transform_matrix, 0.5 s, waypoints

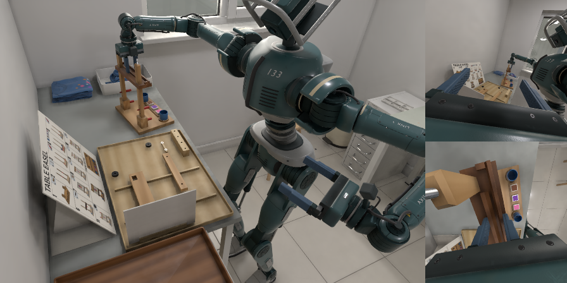R 366 -593 256, 0 0 -100, -99 -11 0, 29. L 302 380 403, 34 -93 14, -94 -35 0, 110. Base. Camera 750 706 876, -43 -66 -61, -86 51 6
right matrix: 0.114 -0.993 -0.003 0.366 -0.993 -0.114 0.004 -0.593 -0.005 0.003 -1.000 0.256; gripper: 0.029
left matrix: -0.048 -0.938 0.345 0.302 0.128 -0.348 -0.929 0.380 0.991 0.000 0.137 0.403; gripper: 0.110
base: 0.000 0.000 0.000

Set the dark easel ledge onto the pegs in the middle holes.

right matrix: 0.114 -0.993 -0.002 0.367 -0.993 -0.114 0.005 -0.594 -0.006 0.001 -1.000 0.243; gripper: 0.000
left matrix: -0.048 -0.937 0.345 0.301 0.128 -0.348 -0.929 0.380 0.991 -0.001 0.137 0.403
